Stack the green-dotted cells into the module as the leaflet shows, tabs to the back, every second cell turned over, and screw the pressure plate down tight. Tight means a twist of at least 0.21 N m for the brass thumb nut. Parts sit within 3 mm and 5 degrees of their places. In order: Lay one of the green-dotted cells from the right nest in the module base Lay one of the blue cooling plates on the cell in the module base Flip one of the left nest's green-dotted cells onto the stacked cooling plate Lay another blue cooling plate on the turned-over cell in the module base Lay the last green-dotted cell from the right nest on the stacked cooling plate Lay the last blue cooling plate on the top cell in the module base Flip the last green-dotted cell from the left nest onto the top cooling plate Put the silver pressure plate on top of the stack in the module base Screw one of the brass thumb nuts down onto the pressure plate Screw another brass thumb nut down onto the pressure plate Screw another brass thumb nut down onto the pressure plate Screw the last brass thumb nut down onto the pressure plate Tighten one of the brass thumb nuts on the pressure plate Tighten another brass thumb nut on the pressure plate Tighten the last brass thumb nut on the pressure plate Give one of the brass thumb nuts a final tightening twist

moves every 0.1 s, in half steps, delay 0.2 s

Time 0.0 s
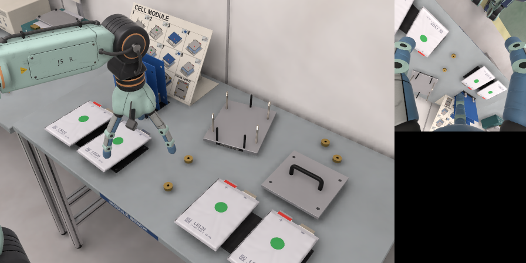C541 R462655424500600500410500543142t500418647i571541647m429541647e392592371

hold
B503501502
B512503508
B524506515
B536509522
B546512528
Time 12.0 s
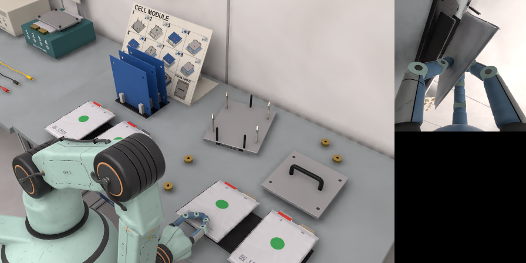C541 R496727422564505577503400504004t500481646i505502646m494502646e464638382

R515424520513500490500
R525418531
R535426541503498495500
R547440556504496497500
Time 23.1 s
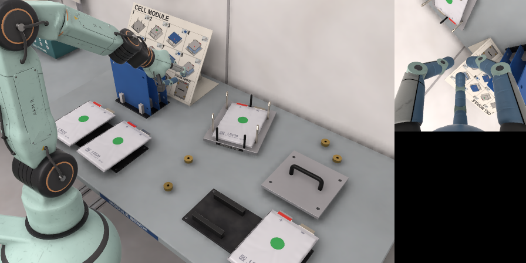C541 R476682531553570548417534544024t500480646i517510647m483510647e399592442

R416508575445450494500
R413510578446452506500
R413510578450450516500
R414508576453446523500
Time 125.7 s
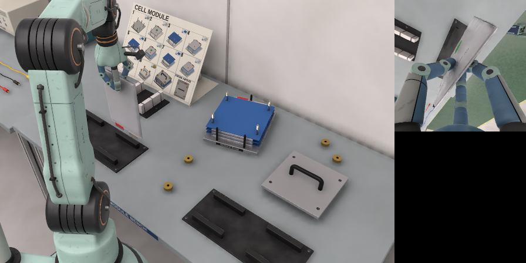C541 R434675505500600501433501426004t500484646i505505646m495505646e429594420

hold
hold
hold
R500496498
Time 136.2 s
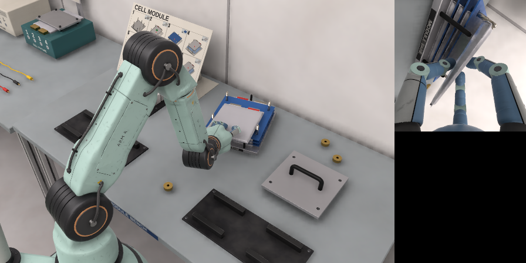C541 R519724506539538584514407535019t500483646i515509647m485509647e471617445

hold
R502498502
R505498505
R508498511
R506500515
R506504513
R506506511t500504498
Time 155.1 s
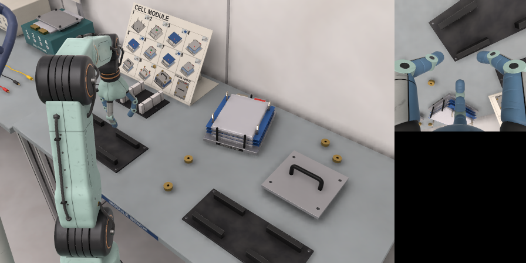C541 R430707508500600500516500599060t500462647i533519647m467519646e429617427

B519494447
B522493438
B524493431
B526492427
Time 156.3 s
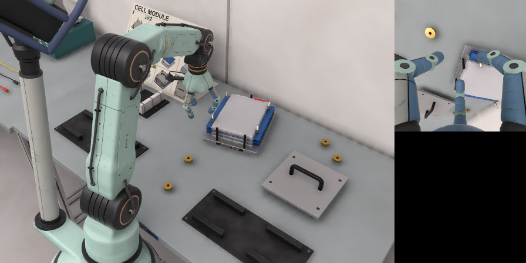C541 R498707515499600500563501577060t500462647i533519647m467519646e456617444

hold
hold
hold
hold
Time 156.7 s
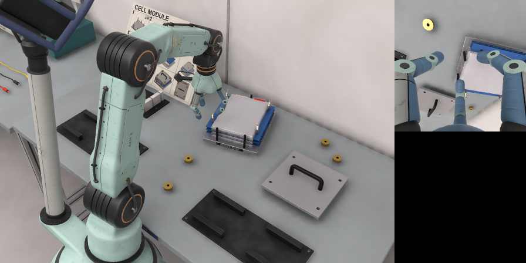C541 R500707514500600500565500576060t500462647i533519647m467519646e457617445

hold
R528500482500502500500
R557500461498504500500
R579500446498504500500
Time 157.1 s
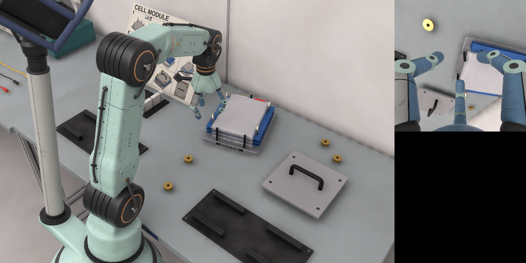C541 R501707514500600500565501576060t500462647i533519647m467519646e457617444

R594500439498504498500
R601500434498506498500
R605500432
R607500429500504498500
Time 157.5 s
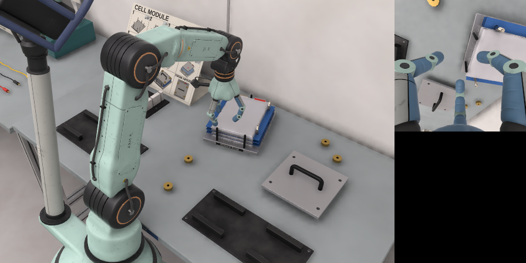C541 R519707502499600499568501574060t500462647i533519647m467519646e461618445

R607502429
R605504430
R603508430
R601516432500498498500
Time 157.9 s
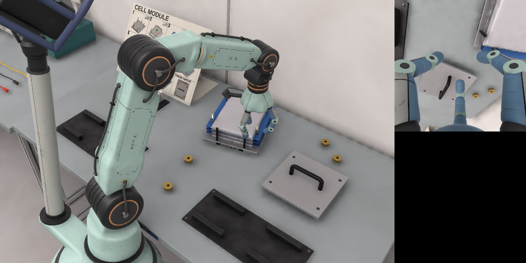C541 R543708486499600499570501572060t500462647i533519647m467519646e472621446

R603526432500494498500
R596530437500494498500
R585532445502494498500
R559524461
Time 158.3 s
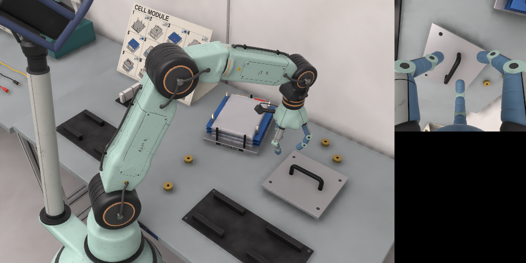C541 R565712471499600499568501574060t500462647i533519647m467519646e487629445

R537516476500496498500
R517508491
hold
hold
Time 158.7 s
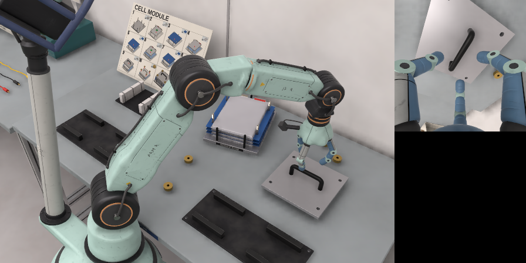C541 R576716463499600500565500576060t500462647i533519647m467519646e494633444

hold
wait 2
R498498500
hold
hold
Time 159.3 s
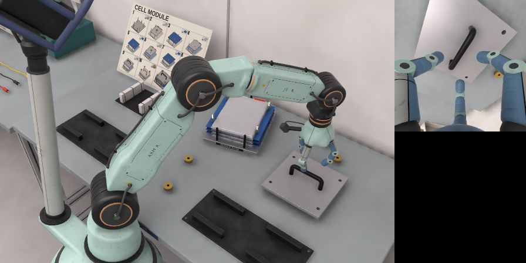C541 R576716463500600500565500576060t500462647i533519647m467519646e494633444

hold
R500516500
R498532502
R498542502
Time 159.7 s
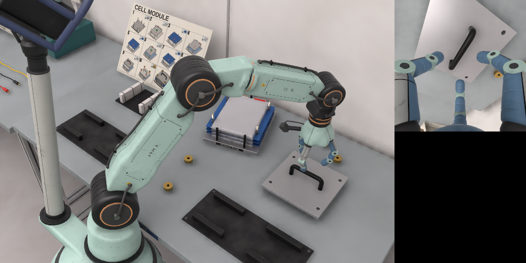C541 R576717463500600500565500576060t500462647i533519647m467519646e494633444

R500546500
R500546500
R500540502
R498530500
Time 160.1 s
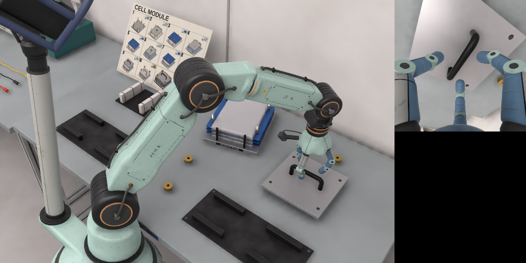C541 R576727463500600500565500576060t500462647i533519647m467519646e496635445

R500518500
R500508500
hold
hold
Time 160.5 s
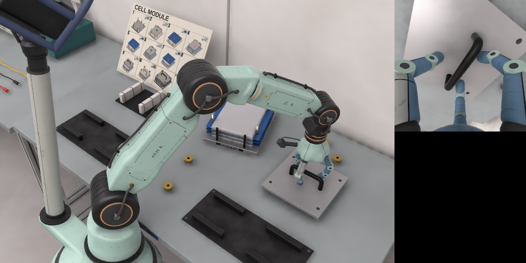C541 R576732463500600500565500576060t500462647i533519647m467519646e497636445

Rt500505500i496498500m504498500
hold
Rt500505500i496498500
Rt500505500i496498500m504498500
Rt500505500i496498500m504498500
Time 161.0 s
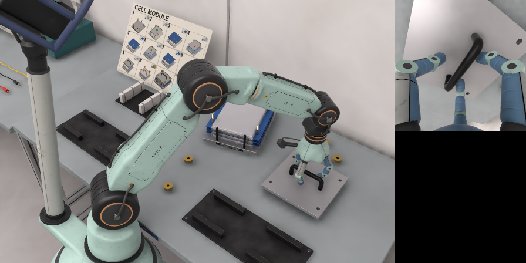C541 R576732463500600500565500576052t500467647i530517647m471517646e497636445

Rt500505500i496498500
Rt500505500i496497500m504498500
Rt500505500i496497500m504498500
Rt500505500i496497500
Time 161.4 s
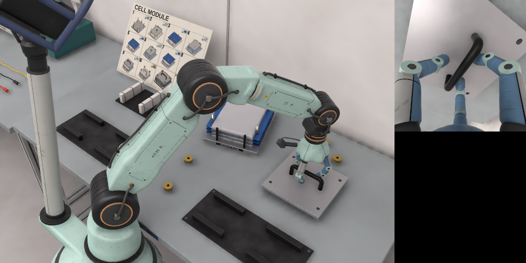C541 R576732463500600500565500576041t500473647i526515647m475515646e497636445

Rt500505500i496498500m504498500
Rt500505500i496498500m504498500
Rt500505500i496498500m504498500
Rt500505500i496498500m504498500
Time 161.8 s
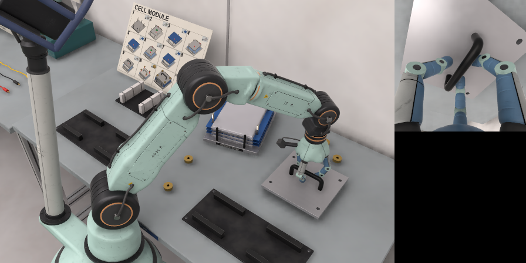C541 R576732463500600500565500576032t500478647i522512647m478513646e497636445

Rt500505500i496498500m504498500
Rt500505500i496498500m504498500
Rt500505500i495497500m504497500
Rt500505500i495497500m504497500
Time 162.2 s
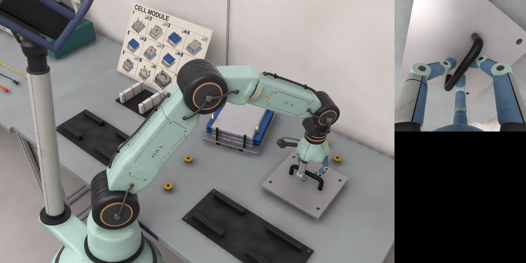C541 R576732463500600500565500576020t500485647i517510647m483511646e497636445

R500500500t500505500i495497500m504497500
Rt500505500i495496500m504497500
Rt500501499i494496499m505496499
Rt500500499i494496499m505496499
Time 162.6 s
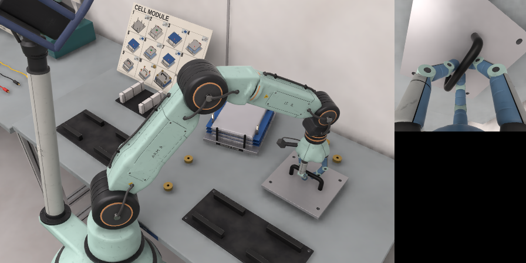C541 R576732464500600500565500576011t500490647i513508648m486509647e497636445

Ri493495498m506496499
Ri494495499
Ri494495499m506496499
Rm506495499
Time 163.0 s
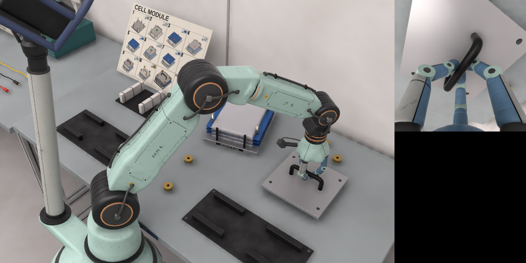C541 R576732464500600500565500576006t500489647i508506648m490507648e497636446

Ri496496497m502497498
R500490498t500510495i486490490m512491491
R500482500t500519489i475484480m522485482
R500464500t500525484i470481473m529482475
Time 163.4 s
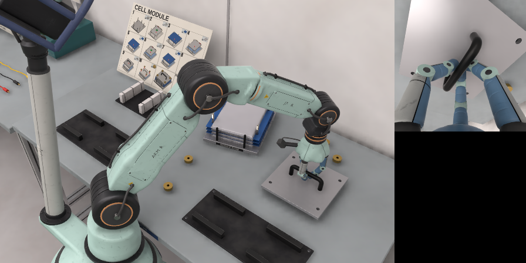C541 R576732464500600500565500576004t500489647i507505648m492506648e497636446

R500446502m528483476
R497422505500498500500
R492412511
R483420525500496500500
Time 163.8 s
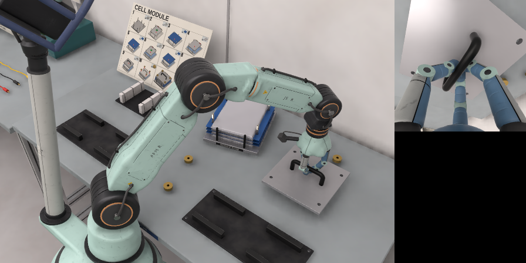C541 R576722464500600500565500576000t500490646i504503646m494504646e495634445

R476434542500494500500
R465450560500492500500
R456464571500490500500
R449480580500490500500
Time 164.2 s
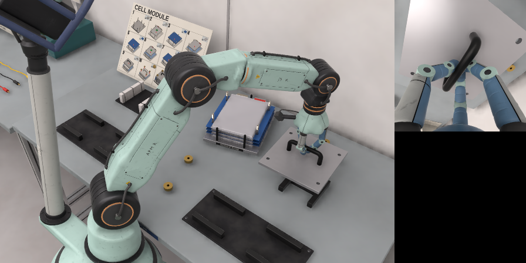C541 R572709471500600500562500578000t500490646i504503646m494504646e490631445

R448488585500488500500
R446494587500488502500
R446494587500488502500
R446494587500488500500
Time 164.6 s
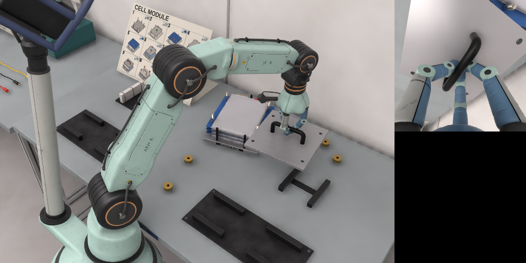C541 R561706489500600500556500583000t500490646i504503646m494504646e484629450

R446494585502488500500
R446496585502488500500
R448496583500490502500
R451496578500492502500
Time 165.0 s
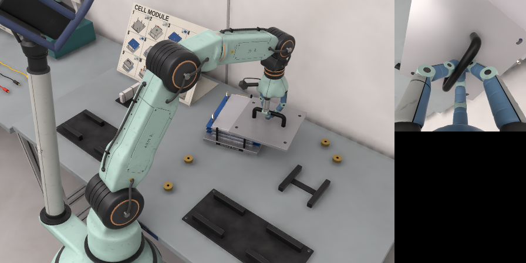C541 R548707511501600500547500588000t500490646i504503646m494504646e480629458

R454498574502492500500
R459498565502494500500
R462500556500496500500
R470502545
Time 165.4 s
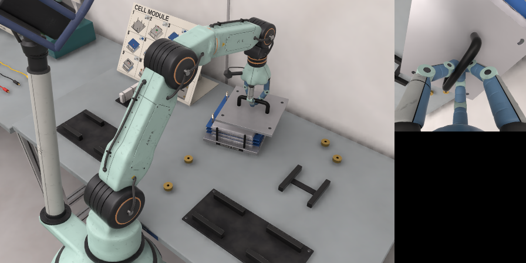C541 R538707527500600500542500591000t500490646i504503646m494504646e479632465

R477502536
R485500522
R490496512
R495494505
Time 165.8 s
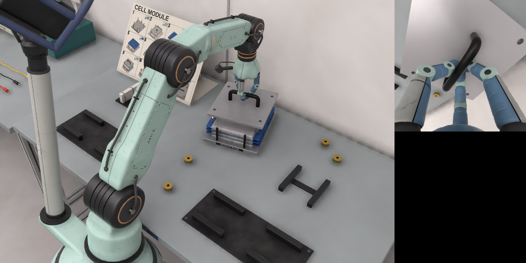C541 R533709536500600499541501591000t500490646i504503646m494504646e478635469

hold
hold
hold
hold
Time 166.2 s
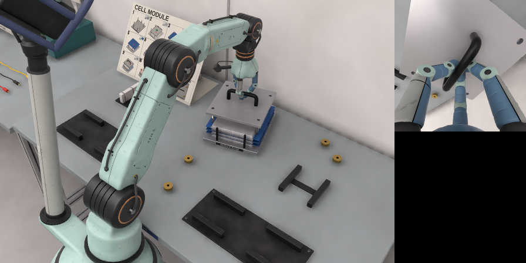C541 R532709536500600500541500591000t500490646i504503646m494504646e478635469

hold
hold
R497492496
hold
R500492498
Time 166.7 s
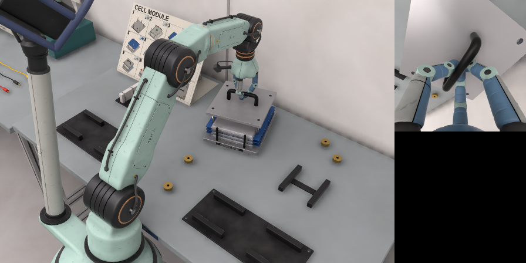C541 R532709536500600500541500591000t500490646i504503646m494504646e478635469

hold
R500494500
R500498500
R498502502498500500500
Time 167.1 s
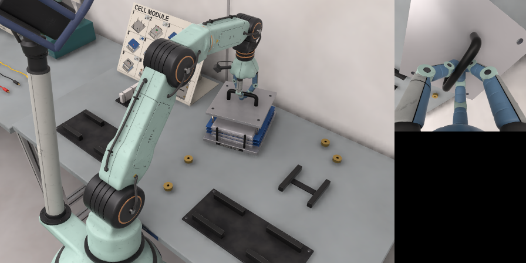C541 R532709536500600500541500591000t500490646i504503646m494504646e478635469

R498504502
R500504500
R500504498
R500504498
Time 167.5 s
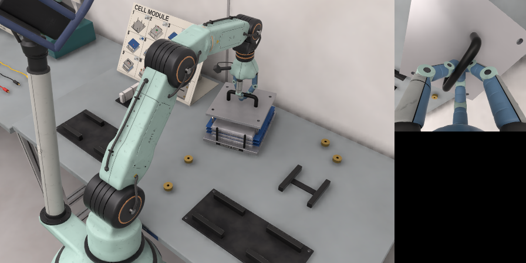C541 R532711537500600499541501591000t500490646i504503646m494504646e478636470

R500504500
R500504500
R500502500
R498502498
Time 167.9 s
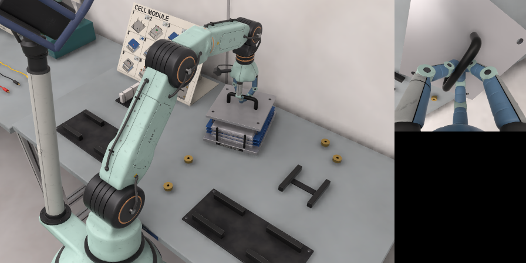C541 R532713536500600499541501591000t500490646i504503646m494504646e479636470

R498500498
hold
R500494500
hold
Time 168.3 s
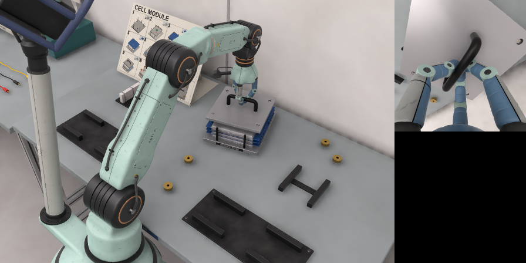C541 R532715536500600499541501591000t500490646i504503646m494503646e479636470

hold
hold
R500496498
R500498498
R500502498
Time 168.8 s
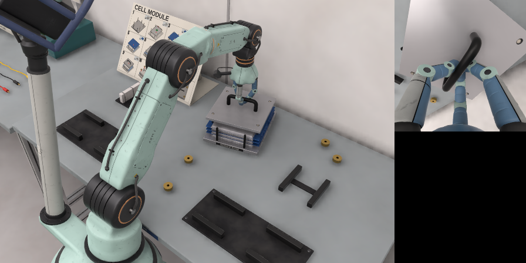C541 R532716537500600499541501591000t500490646i504503646m494503646e479636470

R498504498498500498500
R498504498
R500506500
R500506500
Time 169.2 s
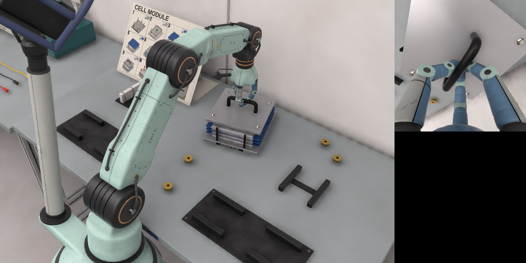C541 R532718536501600498541502591000t500490646i504503646m494503646e479637471

R500506498
R498502498
R498500500
R500498500
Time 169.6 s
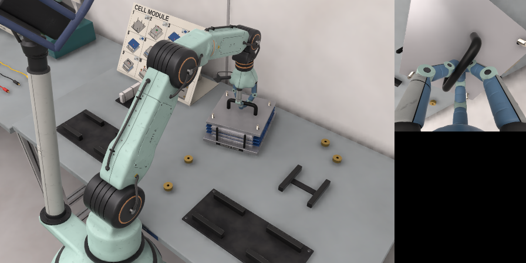C541 R532720536501600498541502591000t500491646i504503646m495503646e479637471

hold
hold
R500504500t500519488i476486479m523487481
Rt500504495i493496491m506496492
Rt500486500i514509500m486509500
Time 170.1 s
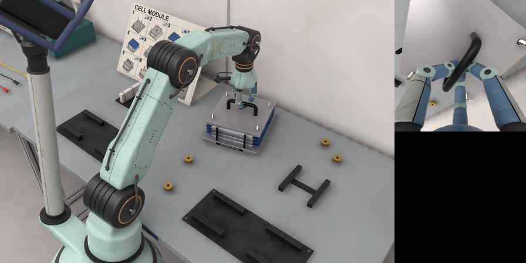C541 R532721536501600498541502591000t500491646i504502646m495503645e479637471

Rt500483501i521513501m479513502
Rt500478502i521513503
Rt500487501
Rt500494501
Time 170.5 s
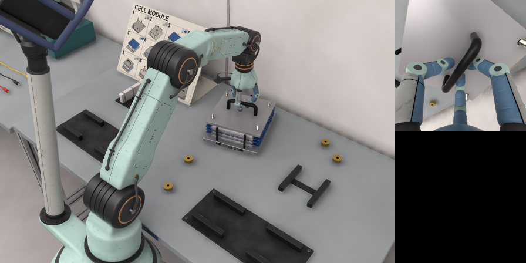C541 R532721536501600498541502591034t500475646i521512646m478512646e479637471

hold
R498496500
R498490498
R500480500
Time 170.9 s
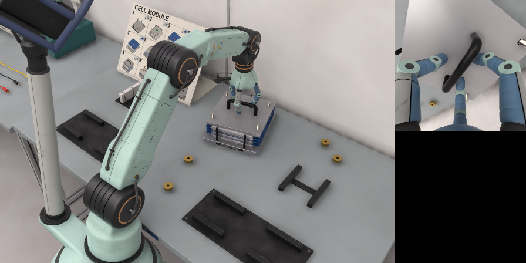C541 R532721536501600498541502591046t500469647i527516647m474515647e479637471

R500468500
R500460500
R500454500
R500458500
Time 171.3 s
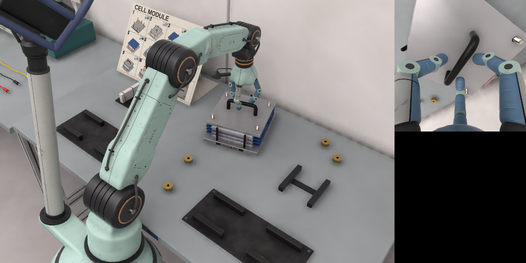C541 R532714536501600498541502591046t500469647i527516647m474515647e479636470

R500468500
R500482500
hold
hold
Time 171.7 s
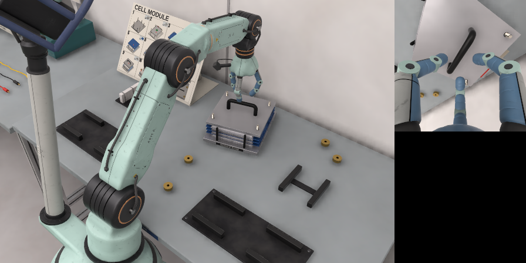C541 R532707536501600498541502591046t500469647i527516647m474515647e478635470

hold
hold
hold
R500502502
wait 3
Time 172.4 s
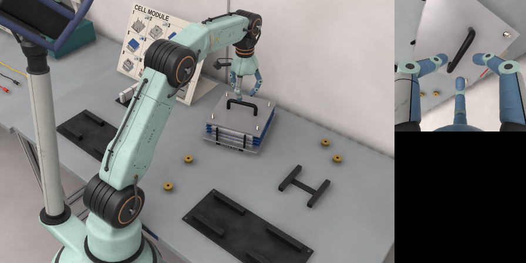C541 R532707537501600498541502591046t500469647i527516647m474515647e478636470

R477500479500482500500t500501500i499499500
R449500455500464500500
R428496438502450500500
R416498428502440500500
R409500421502434498500
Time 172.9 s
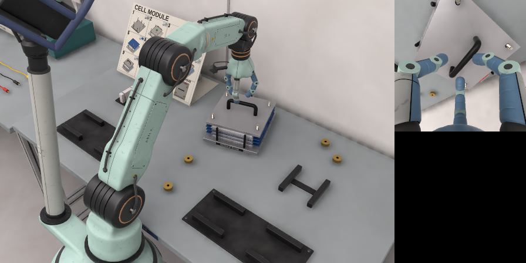C541 R525707530501600498524501597045t500469647i526515647m474515647e470627461

R407502421504434497500
R407510421504432497500
R414522424504432497500
R421544431500432498500
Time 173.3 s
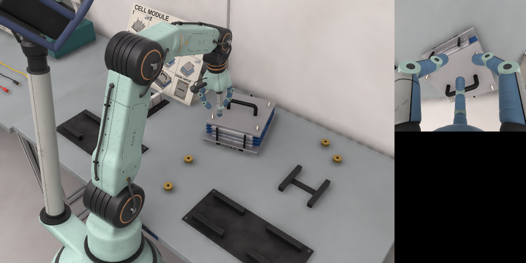C541 R505708513504600503474498596045t500470647i526515647m474515647e455615441

R432564439496434501500
R446580453492436503500
R460582465491444505500
R474564478493460505500
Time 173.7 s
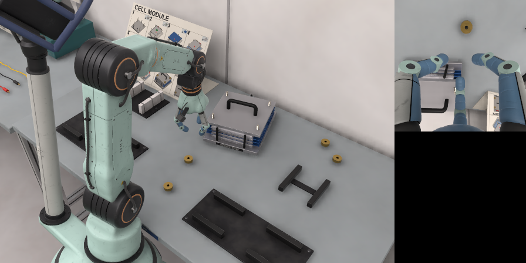C541 R488719499503600504430499571045t500470647i526515647m474515647e449613431

R486540488496476503500
R495520495498488500500
hold
hold
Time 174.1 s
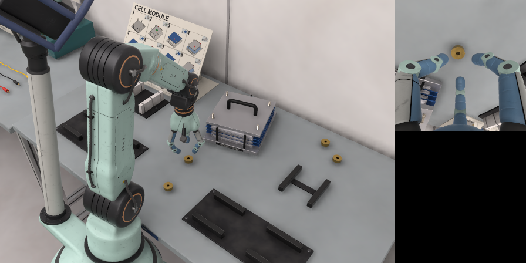C541 R483732494500600500413500549045t500470647i526515647m474515647e451614435

hold
R502514500500502500500
R506528499
R508534501500502500500
